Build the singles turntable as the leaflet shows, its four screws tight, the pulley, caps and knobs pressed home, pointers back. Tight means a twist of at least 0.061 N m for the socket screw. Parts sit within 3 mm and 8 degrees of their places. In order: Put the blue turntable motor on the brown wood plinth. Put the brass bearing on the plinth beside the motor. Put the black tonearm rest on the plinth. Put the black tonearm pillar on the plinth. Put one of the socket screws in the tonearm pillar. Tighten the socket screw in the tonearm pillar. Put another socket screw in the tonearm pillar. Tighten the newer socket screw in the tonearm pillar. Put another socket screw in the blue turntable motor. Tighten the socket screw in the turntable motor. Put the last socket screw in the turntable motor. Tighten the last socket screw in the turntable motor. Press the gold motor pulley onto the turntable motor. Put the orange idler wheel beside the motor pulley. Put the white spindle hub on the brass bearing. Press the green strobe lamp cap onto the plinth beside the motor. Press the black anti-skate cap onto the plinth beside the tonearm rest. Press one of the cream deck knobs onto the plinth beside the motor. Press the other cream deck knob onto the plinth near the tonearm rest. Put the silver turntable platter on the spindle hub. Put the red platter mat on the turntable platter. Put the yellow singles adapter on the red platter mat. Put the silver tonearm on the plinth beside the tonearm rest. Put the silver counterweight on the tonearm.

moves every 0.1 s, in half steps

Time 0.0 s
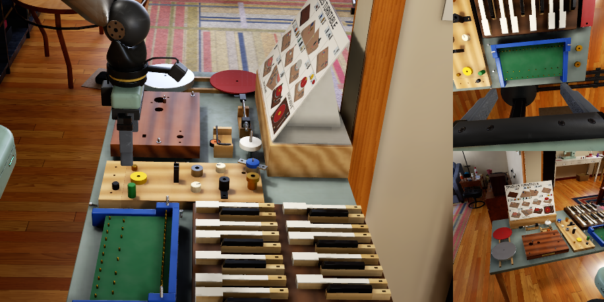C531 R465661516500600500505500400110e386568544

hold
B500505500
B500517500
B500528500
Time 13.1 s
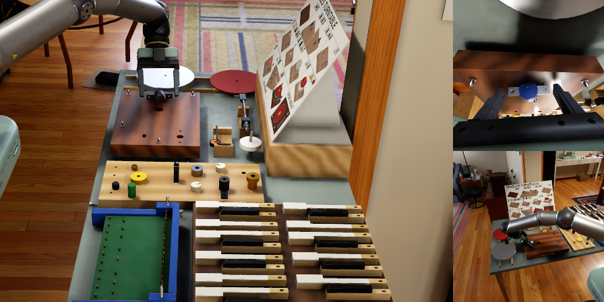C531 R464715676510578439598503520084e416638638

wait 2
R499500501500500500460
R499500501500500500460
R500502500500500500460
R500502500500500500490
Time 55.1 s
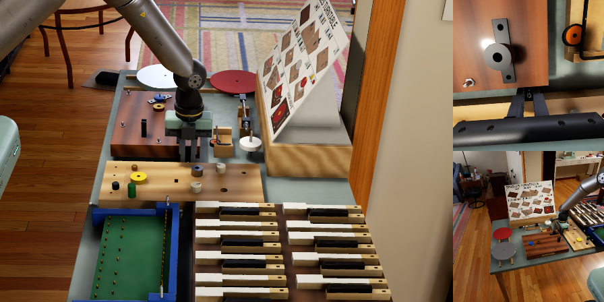C531 R487726609500600500600500505007e432599587

hold
hold
R500488500
R500466500
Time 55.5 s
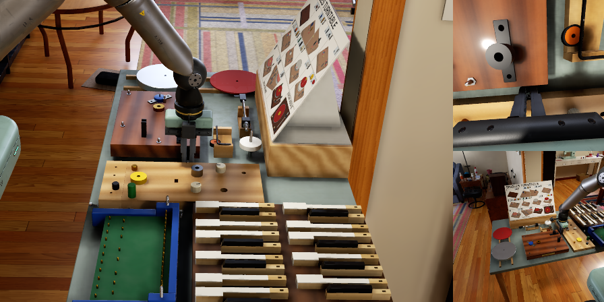C531 R487725609500600500600500505007e432598586

R500442503
R499420507
R494414523
R489422545
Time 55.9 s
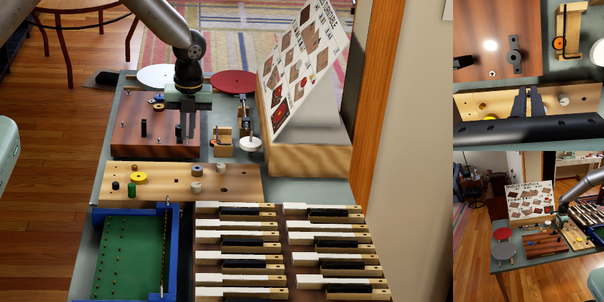C531 R486707612500600500600500505007e424590584

R485448569
R481476585
R479508584
R482534572
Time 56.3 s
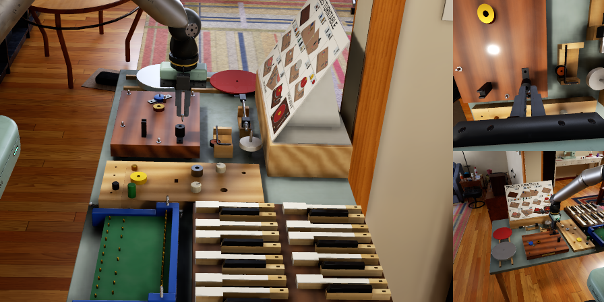C531 R482704630500600499600500505007e420590591

R490542550e507524538
R494534523
R497522506
R500514500
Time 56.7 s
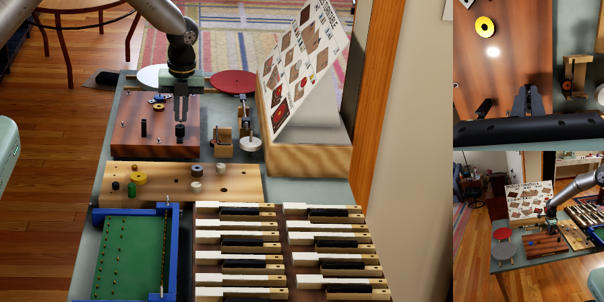C531 R481710634500600500600500505007e422594597

R500508500
hold
hold
R499504499500500503500
R497508500500500506500
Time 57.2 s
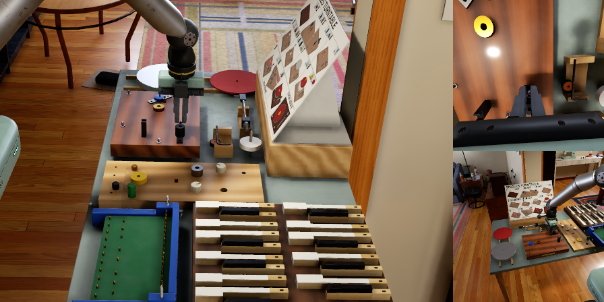C531 R481711634499600500600501505007e423595597

R497508500
R500506500
hold
R501504499
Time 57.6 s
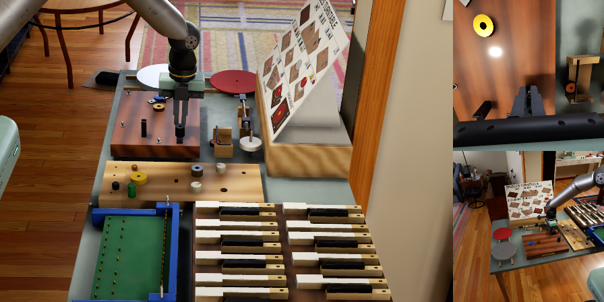C531 R481713634497600500600503505007e424596597

hold
R500504500
R500504500
hold
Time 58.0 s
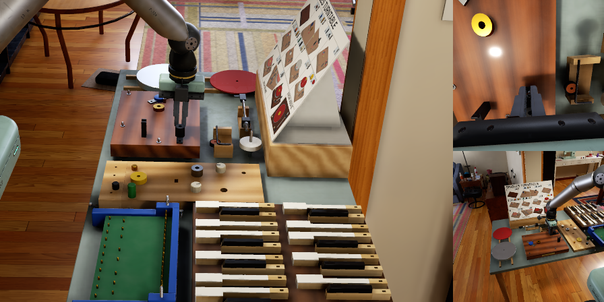C531 R481714634497600500600503505007e424596597

hold
hold
R500508500
R500514500
hold
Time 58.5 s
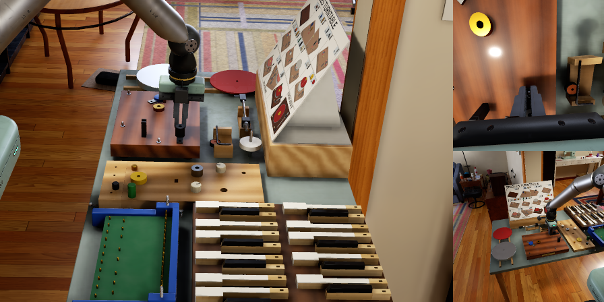C531 R481715634497600500600503505007e425597597

hold
R499502501500500500514
R499502501500500500506
R500502500
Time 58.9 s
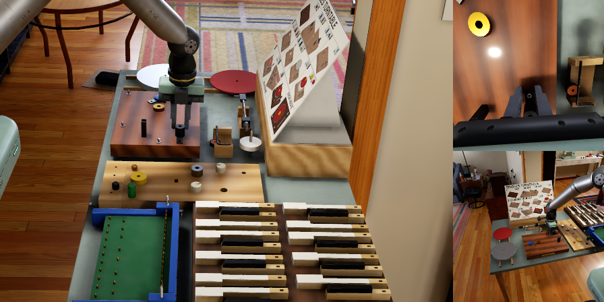C531 R481716634498600500600502505016e425597598

hold
R500500500500494500500
R497500500500460497500
R497500500501424496500
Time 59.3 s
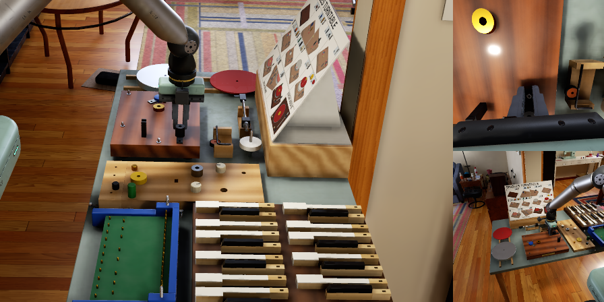C531 R480716634499600500598501518013e425597597

R496500499500410497500
R494500497500406497500
R494500497500406500500
R497498494500412500500
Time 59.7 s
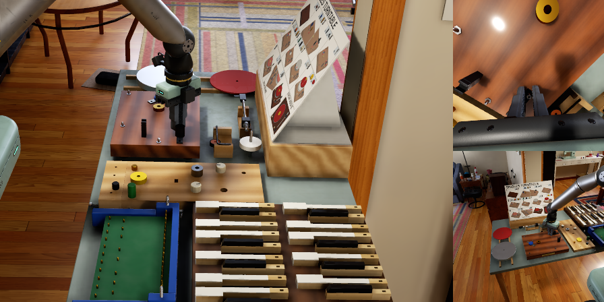C531 R479716634501600500570500572013e428596590

R499500496500446500500
R499500499500482500500
hold
hold
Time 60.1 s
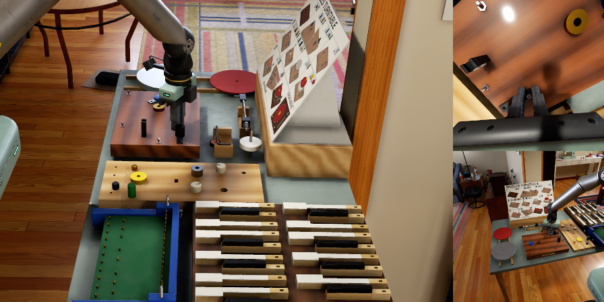C531 R479716633500600500542500591013e429597588

R500500503501548501487
R503500506501596501500e482496535
R504500504500614500500
R506500503499614499500
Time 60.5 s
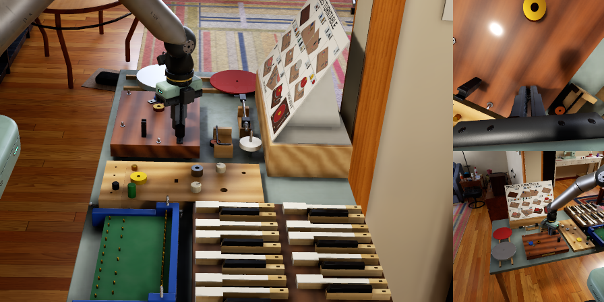C531 R480716634500600500579500562007e426596594

R507500501500614500500
R506500500500614500500
R507500499500612500500
R507498496499612501500
